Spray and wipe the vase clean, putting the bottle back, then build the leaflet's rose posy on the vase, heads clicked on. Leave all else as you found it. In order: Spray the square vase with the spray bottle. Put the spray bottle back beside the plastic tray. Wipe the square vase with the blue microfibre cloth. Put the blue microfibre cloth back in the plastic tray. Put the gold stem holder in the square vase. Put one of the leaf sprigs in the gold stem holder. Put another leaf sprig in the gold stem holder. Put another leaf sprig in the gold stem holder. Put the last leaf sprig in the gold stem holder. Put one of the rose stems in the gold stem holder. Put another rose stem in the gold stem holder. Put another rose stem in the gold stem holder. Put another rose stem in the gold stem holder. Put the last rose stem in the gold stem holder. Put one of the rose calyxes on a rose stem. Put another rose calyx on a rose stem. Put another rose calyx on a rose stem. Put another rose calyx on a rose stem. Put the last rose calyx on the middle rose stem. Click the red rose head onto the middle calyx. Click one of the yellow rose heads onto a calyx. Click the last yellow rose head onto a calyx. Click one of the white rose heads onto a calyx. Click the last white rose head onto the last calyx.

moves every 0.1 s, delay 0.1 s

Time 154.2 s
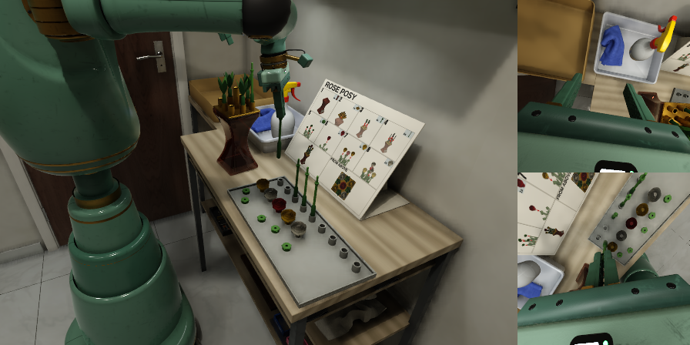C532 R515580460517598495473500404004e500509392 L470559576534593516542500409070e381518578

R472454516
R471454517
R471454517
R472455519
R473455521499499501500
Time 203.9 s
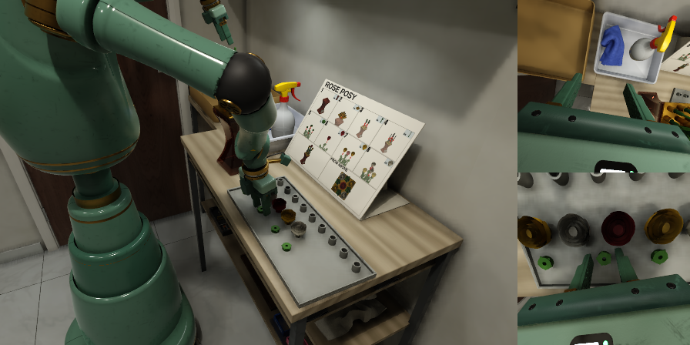C532 R504643434514599510557500418037e493537378 L470559576534593516542500409070e381518578

R499499500500500500463
hold
hold
hold
R500498500
R499489500
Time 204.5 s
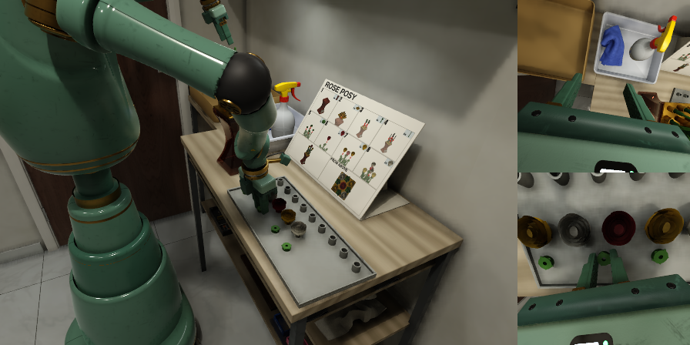C532 R504643434514599510557500418021e493537378 L470559576534593516542500409070e381518578

R499478502
R498468509
R495461516
R494454521
R494450524e508475507
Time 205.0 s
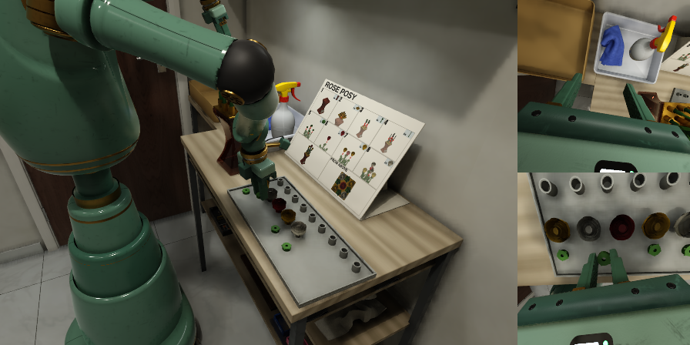C532 R503630438514598510557500418021e494530376 L470559576534593516542500409070e381518578

R494449526e509473512
R494449528
R495449528
R496449528
R497451528
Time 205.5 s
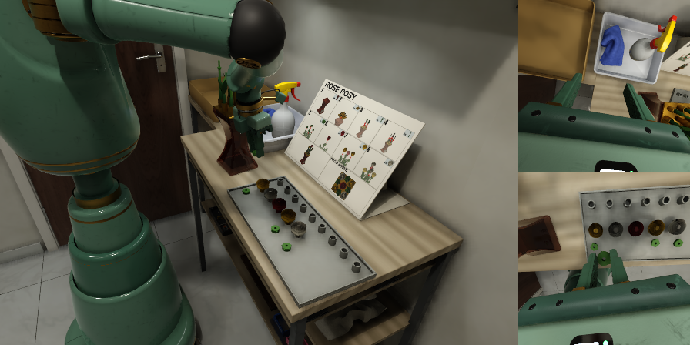C532 R500604451514598510557500418021e498517381 L470559576534593516542500409070e381518578

R499450530500499500500
R500451530
R501451531
R501453532
R501453534
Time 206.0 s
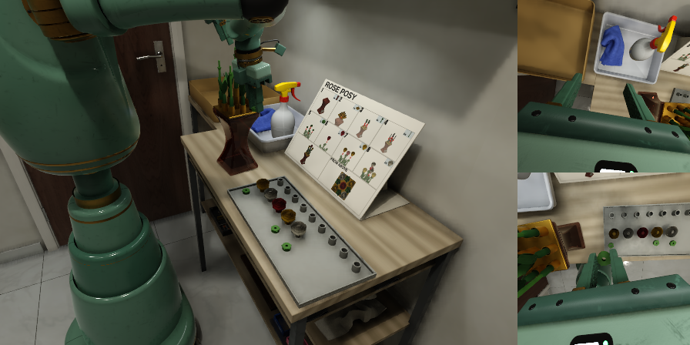C532 R499578466514598510558500418021e500503392 L470559576534593516542500409070e381518578

R501456536500499500500
R500459538
R496462542
R491467545
R484475548
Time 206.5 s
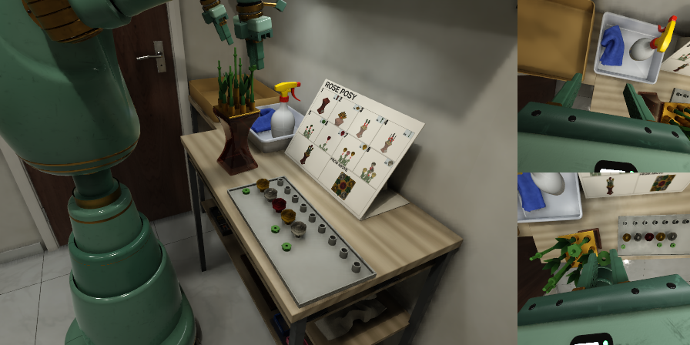C532 R499555486514599510558500419021e497490409 L470559576534593516542500409070e381518578

R479484548
R477491544
R478498536
R486506522
R494510509
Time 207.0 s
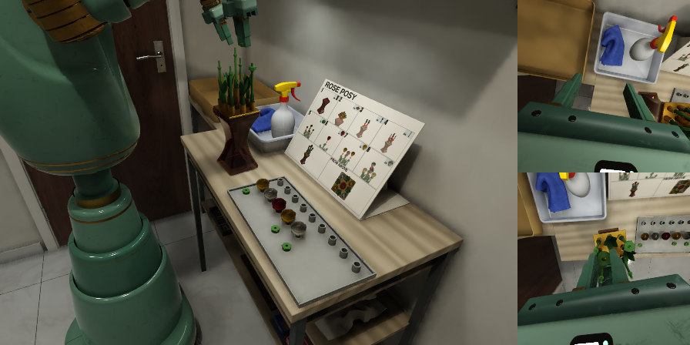C532 R489547510514599509558499419021e488486433 L470559576534593516542500409070e381518578

R499508501501499500500
hold
hold
hold
R499508499
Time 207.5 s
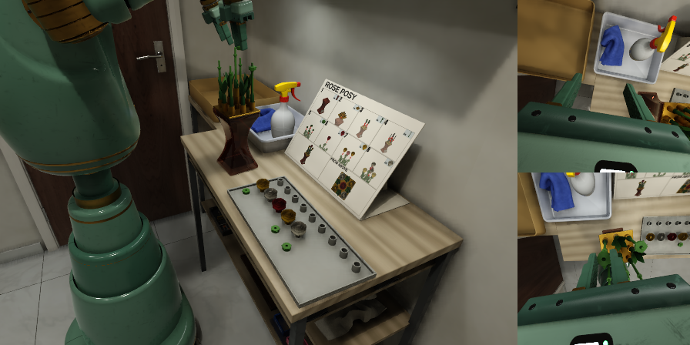C532 R487550512514599510559500419021e488488435 L470559576534593516542500409070e381518578

R498516499
R498517499
R499513500
R499507500
hold
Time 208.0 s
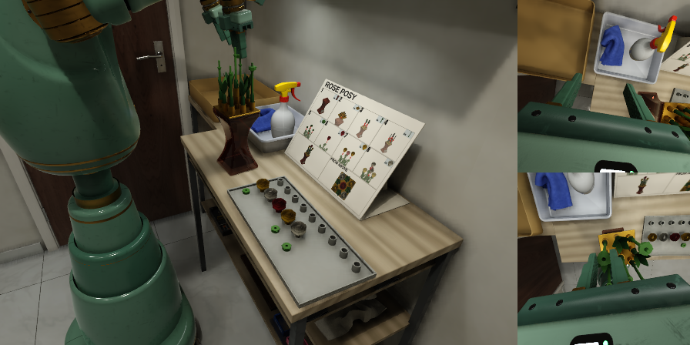C532 R487556512514599510559500419021e489491435 L470559576534593516542500409070e381518578

hold
hold
R500507499
R500513499
R500511499
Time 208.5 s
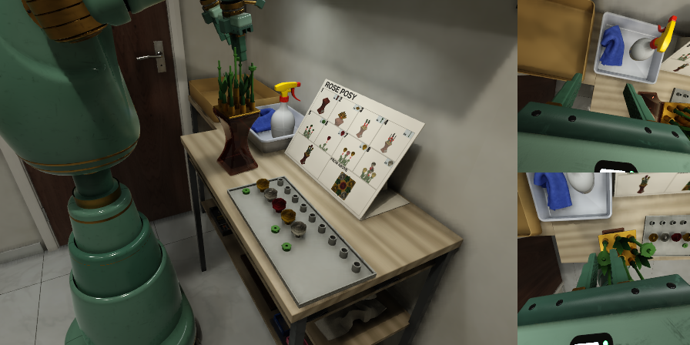C532 R486559512514599510559500419021e489492435 L470559576534593516542500409070e381518578

R500503500500500500514
R499500500500500500510
hold
hold
R500498499
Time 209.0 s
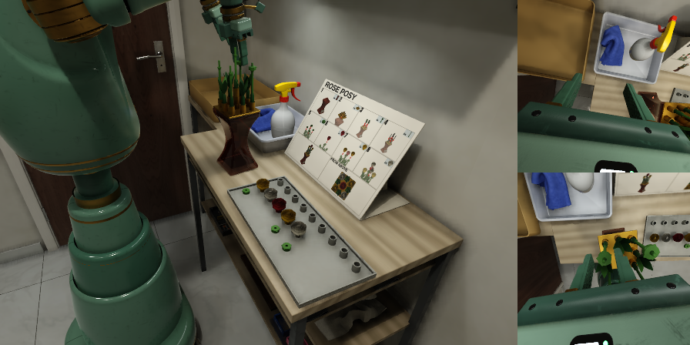C532 R486561512514599510559500419035e489494436 L470559576534593516542500409070e381518578

R498487498
R497476497
R498477495
R503485491
R514492481
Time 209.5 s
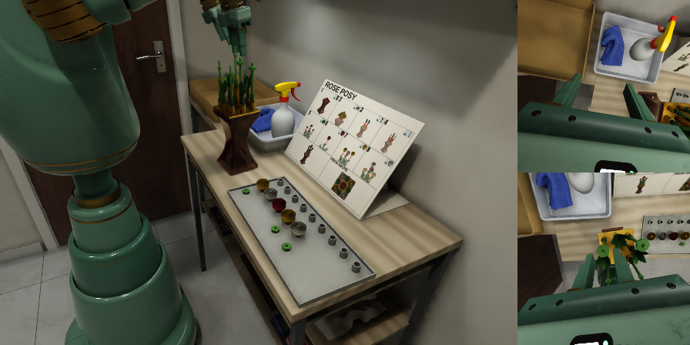C532 R486553510514598510559500419031e489489434 L470559576534593516542500409070e381518578

R525494469
R530497460
R530500455500501500500
R527504453
R524508451499500500507
